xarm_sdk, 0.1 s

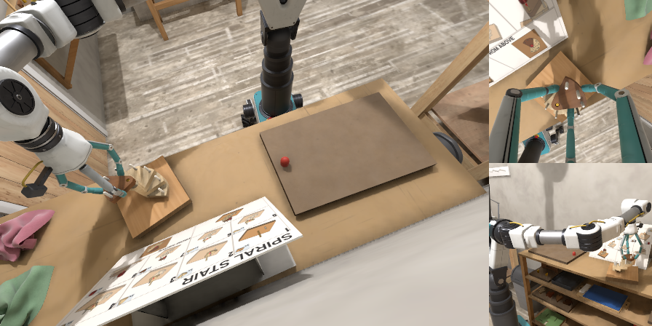R 587 -558 137, 5 -6 -100, -75 -66 0, 50, tips 0 -32 198, 27 16 199, -27 16 199. Base. Camera 828 -222 621, -44 -2 -90, 16 98 -10
arm.set_servo_cartesian([586.9, -557.9, 136.5, -179.8, -4.4, -48.5])
arm.set_gripper_position(243)
arm.move_thumb(0.0, -32.0, 198.5)
arm.move_index(27.1, 15.9, 198.9)
arm.move_middle(-26.5, 15.9, 198.9)
base.move(0.0, 0.0, 0.0)

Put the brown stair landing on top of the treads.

arm.set_servo_cartesian([587.3, -558.3, 130.8, -180.7, -2.2, -47.7])
arm.set_gripper_position(169)
arm.move_thumb(0.0, -14.8, 194.5)
arm.move_index(2.9, 0.0, 190.9)
arm.move_middle(-1.9, 1.2, 191.0)
base.move(0.0, 0.1, 0.0)
